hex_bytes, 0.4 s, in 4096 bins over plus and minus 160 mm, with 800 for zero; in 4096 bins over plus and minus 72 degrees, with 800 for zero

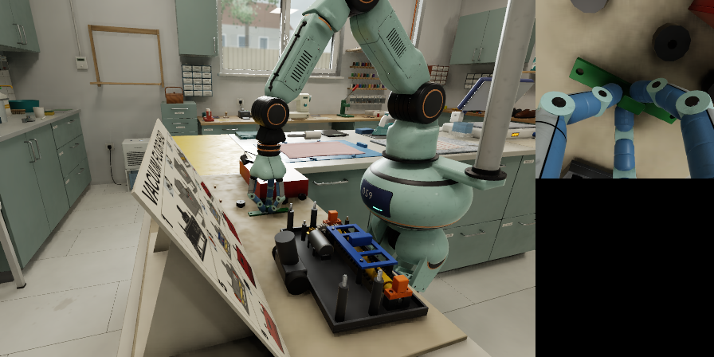R 6 324 698, 0 100 1, 95 0 31, 10, tips 0 -11 146, 13 7 146, -12 6 146. Base. Camera 353, 1 33 94, 100 -2 0

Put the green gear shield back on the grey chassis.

7FC806723800800800FFF800800800800800800800800800800800800
